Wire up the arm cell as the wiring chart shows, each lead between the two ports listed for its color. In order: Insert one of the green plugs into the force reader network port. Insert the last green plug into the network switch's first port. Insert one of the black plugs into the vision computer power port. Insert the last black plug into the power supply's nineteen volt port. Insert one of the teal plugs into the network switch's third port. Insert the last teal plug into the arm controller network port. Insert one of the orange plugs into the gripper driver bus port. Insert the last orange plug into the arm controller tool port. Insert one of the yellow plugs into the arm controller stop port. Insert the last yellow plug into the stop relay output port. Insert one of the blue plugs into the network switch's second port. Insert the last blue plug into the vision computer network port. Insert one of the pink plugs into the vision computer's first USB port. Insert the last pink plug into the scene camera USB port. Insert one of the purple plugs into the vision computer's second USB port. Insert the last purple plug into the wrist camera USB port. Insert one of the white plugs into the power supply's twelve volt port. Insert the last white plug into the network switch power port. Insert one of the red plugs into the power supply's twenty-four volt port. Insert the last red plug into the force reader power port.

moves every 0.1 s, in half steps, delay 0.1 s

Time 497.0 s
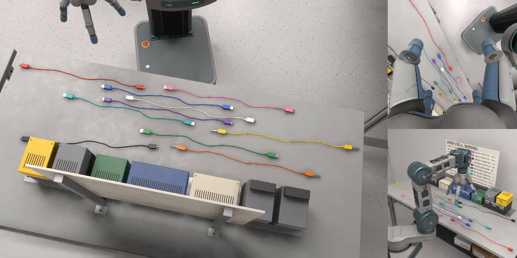C570 R418732427500600500599500514160t500407658i593500658m500593658r407500658e445676492

hold
B502500503
B506500512
B513500524
R503500497 B519501536
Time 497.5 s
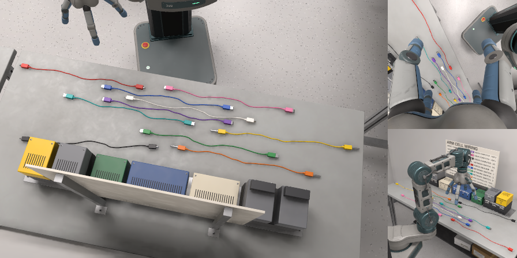C570 R422732423500600500599500517160t500407658i593500658m500593658r407500658e447676488

B524501546
B529501554
B534502562
R502500498 B537502569
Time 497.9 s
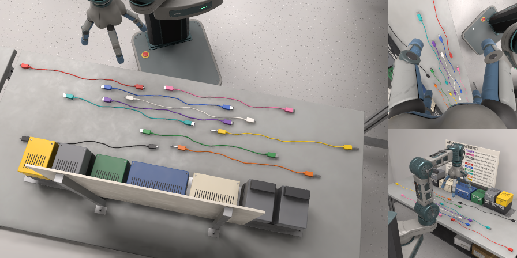C570 R444732403500600500594500533160t500407658i593500658m500593658r407500658e457676472

B539503572
B540503573
B540503573
B539503571
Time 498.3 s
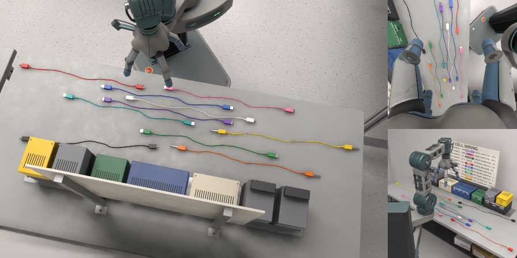C570 R479732382500600500584500554160t500407658i593500658m500593658r407500658e475676452

B538503569
B536502564
B532502557
B527502549
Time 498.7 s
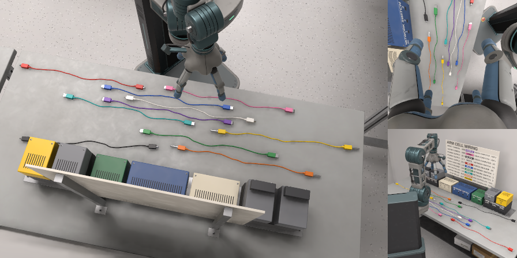C570 R513732371500600500571500570160t500407658i593500658m500593658r407500658e495676439

B521501539
R497500501 B516501528
B510501518
hold
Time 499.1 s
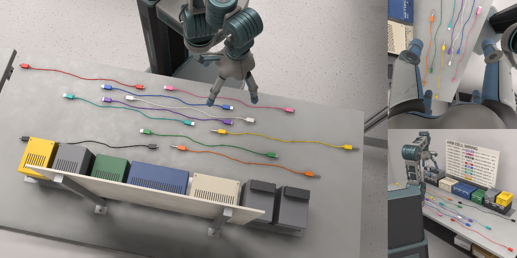C570 R529732368500600500564500577160t500407658i593500658m500593658r407500658e505676434

R497500501 B500501497
B500501488
B500501478
R498500499 B500501468
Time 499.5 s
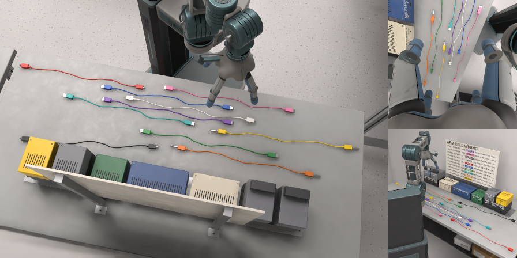C570 R525732367500600500567500574160t500407658i593500658m500593658r407500658e503676434

B500501460
B500501452
B500501445
B500501439
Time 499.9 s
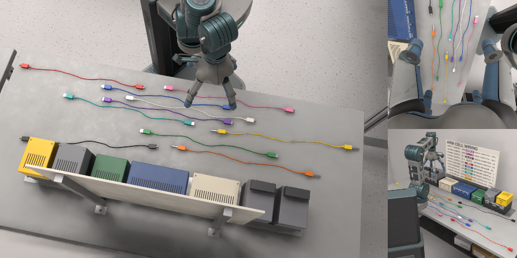C570 R507732365500600500577500564160t500407658i593500658m500593658r407500658e496676434

B500501434
B500501430
R498500500 B500501426
B501501423
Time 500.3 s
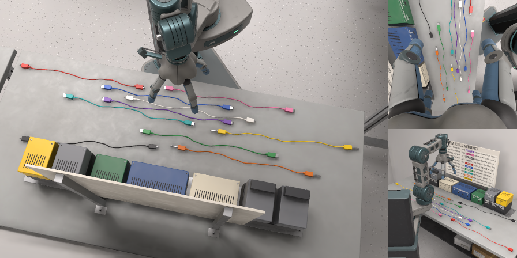C570 R482732366500600500589500545160t500407658i593500658m500593658r407500658e486676436

B501501421
B501501421
B501501422
B500501424
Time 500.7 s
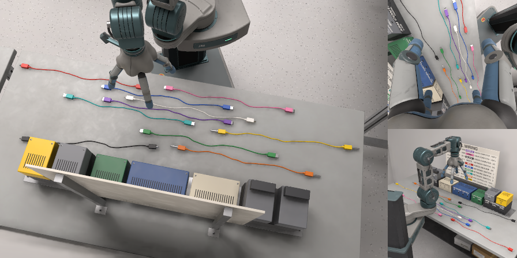C570 R454732374500600500597500522160t500407658i593500658m500593658r407500658e475676441

B500501426
B501501431
R502500499 B501501436
B501501442
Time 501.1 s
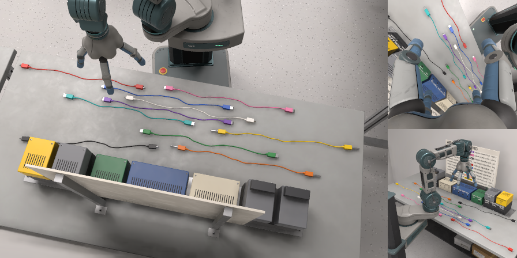C570 R432732386500600500600500501160t500407658i593500658m500593658r407500658e467676447

B501501449
B501501456
B501501464
B501501473
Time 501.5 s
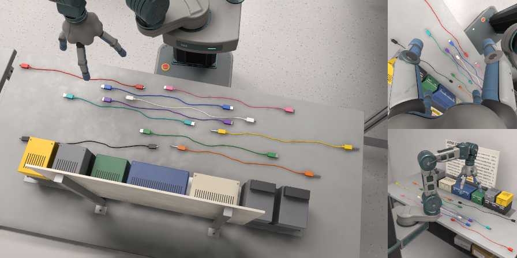C570 R419732397500600500599500486160t500407658i593500658m500593658r407500658e462676452

R502498499 B501501482
R503498498 B501501491
hold
hold
